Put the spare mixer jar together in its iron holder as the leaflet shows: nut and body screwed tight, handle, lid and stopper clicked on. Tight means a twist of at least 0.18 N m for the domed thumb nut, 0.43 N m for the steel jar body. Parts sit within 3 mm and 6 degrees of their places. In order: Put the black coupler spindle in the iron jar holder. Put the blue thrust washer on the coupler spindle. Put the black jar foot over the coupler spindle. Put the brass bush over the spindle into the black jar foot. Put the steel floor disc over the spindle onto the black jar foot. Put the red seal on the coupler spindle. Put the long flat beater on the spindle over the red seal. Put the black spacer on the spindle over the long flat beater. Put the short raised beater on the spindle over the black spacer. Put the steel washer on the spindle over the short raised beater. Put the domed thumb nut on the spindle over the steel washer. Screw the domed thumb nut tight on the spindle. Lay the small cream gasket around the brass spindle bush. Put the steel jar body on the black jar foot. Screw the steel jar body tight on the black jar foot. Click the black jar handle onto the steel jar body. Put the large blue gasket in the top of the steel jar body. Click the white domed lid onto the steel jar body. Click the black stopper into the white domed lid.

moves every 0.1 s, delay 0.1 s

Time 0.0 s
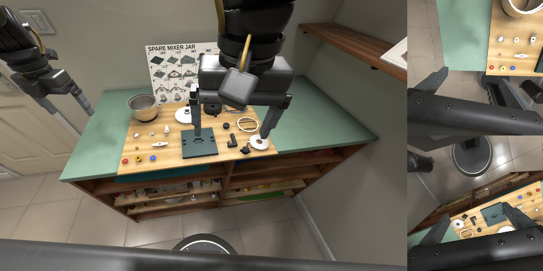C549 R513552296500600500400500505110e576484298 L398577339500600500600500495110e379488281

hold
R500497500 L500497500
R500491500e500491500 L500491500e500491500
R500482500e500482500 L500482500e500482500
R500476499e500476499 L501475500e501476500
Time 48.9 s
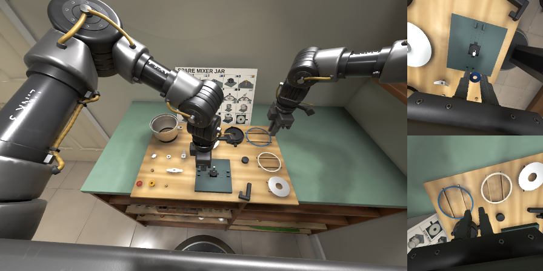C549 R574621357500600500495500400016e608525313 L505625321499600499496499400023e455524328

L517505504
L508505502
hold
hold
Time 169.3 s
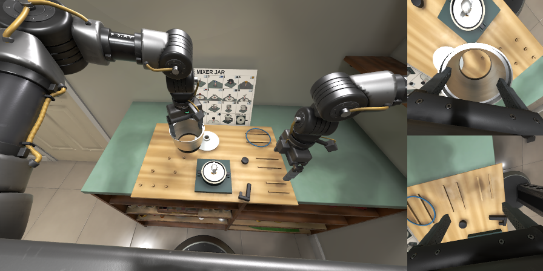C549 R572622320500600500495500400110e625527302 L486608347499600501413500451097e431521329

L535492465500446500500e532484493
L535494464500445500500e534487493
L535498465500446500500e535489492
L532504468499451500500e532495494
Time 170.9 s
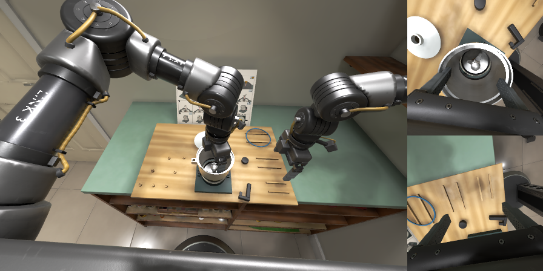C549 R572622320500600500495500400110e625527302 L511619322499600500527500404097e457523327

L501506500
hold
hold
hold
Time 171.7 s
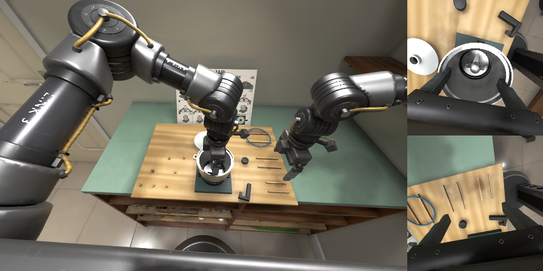C549 R572622320500600500495500400110e625527303 L511622322498600500485500401097e458524328

L500500500500559500500
L500500500500559500500e503488495
L500500500500558500500
L500500500500558500500
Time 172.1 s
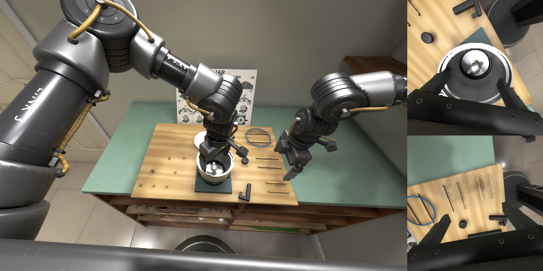C549 R572622320500600500495500400110e625527303 L511622322499600501416500446097e459519325

L500500500500559500500e504489494
L500500500500558500500
L500500500500558500500
L500500500500557500500e505489494
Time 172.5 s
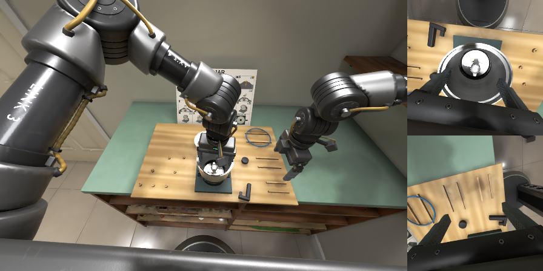C549 R572622320500600500495500400110e625527303 L511622322500600501404500527097e461515323

L500500500500558500500
L500500500500558500500e500498499
L500500500500558500500
L500500500500558499500e498501501
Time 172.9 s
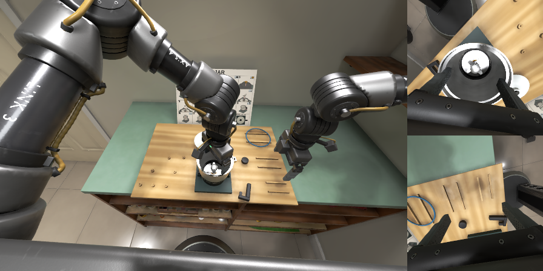C549 R572622320500600500495500400110e625527303 L511622322501600500456500590097e462512321

L500500500500559499500e498501501
L500500500500558500500
L500500500500558500500e499501501
L499500500500557499500
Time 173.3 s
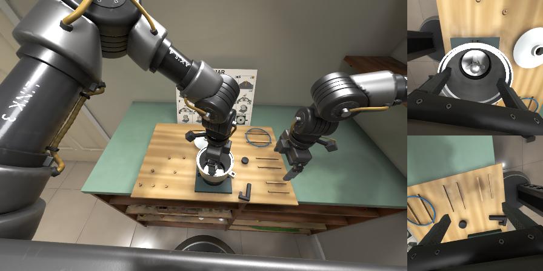C549 R572621320500600500495500400110e625527303 L511622322501600499547500588097e462512321

L499500500500558499500e498502502
L499500500500559500500e499501501
L500500500500559500500
L499500500500555500490
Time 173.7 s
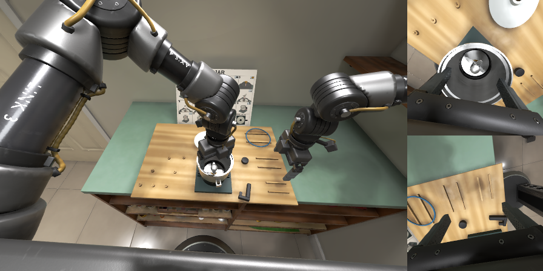C549 R572622320500600500495500400110e625527303 L511622322500600499597500523097e463512321

L500500500500535500490
L500500500500513500490
hold
hold
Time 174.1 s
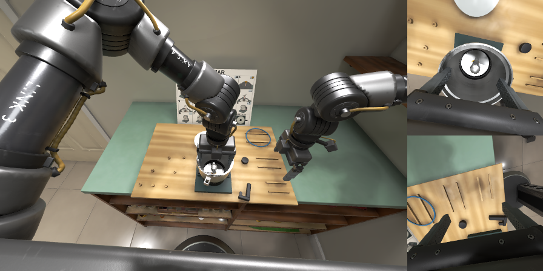C549 R572622320500600500495500400110e625527303 L511622322500600499600500493097e464510320

hold
L500500500500500500496
hold
L500500500500496500500
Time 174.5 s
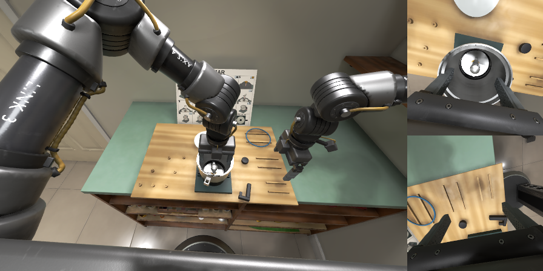C549 R572622320500600500495500400110e625527302 L511622322500600499600500493085e464510320

L500500500500477500500
L500500500500456500500
L500500500500444500500e492508507
L500500500500442500500
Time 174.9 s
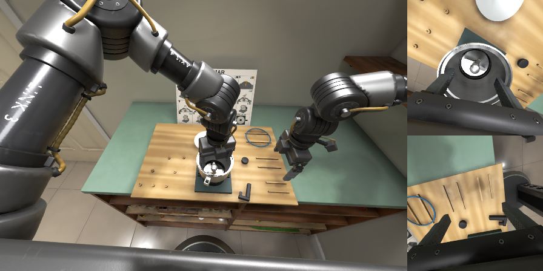C549 R572622320500600500495500400110e625527303 L511622322500600499594500534085e463512321

L499500500500442500500
L500500500500441500500
L500500500500442500500e494509505
L500500500500441500500
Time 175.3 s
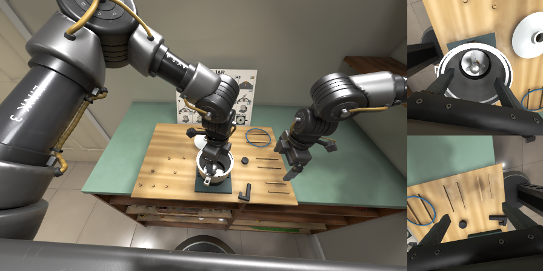C549 R572622320500600500495500400110e625527303 L511622322501600499537500593085e460517324

L500500499500442500500
L500500500500441500500
L499500500500442500500
L499500501500441500500e498508503
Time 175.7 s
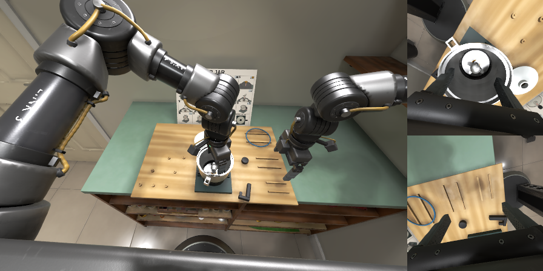C549 R572622320500600500495500400110e625527303 L511622322502600500456500590085e457521327

L500500500500442500500
L500500500500442501500
L500500500500442501500
L500500500500442500500
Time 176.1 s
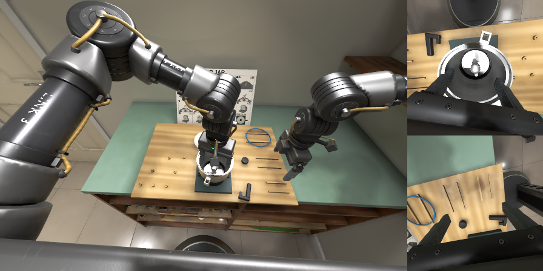C549 R572622320500600500495500400110e625527303 L511622323500600501404500527085e456525328

L499500500500441500500e500508502
L499500500500441500500e502501500
L500499499500441500500e502498499
L500499499500442500500
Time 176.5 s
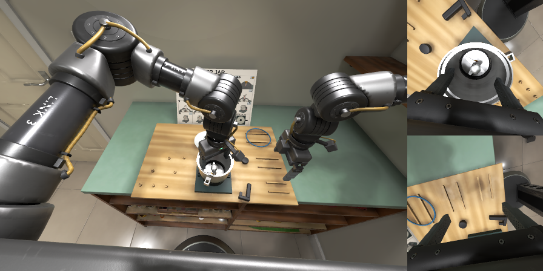C549 R572622319500600500495500400110e625527302 L511622322500600501415500447085e456528329

L500500499500441500500e502499499
L499500500500441501500e502496499
L499500500500442501500
L500500499500445500500e499503501
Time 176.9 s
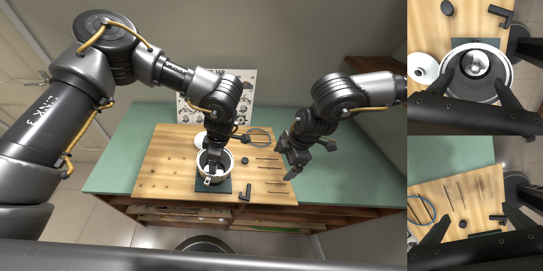C549 R572622320500600500495500400110e625527302 L511622322498600500484500401085e457528329

L500500500500465500500
L499500500500487500525
hold
L500500499500501500500
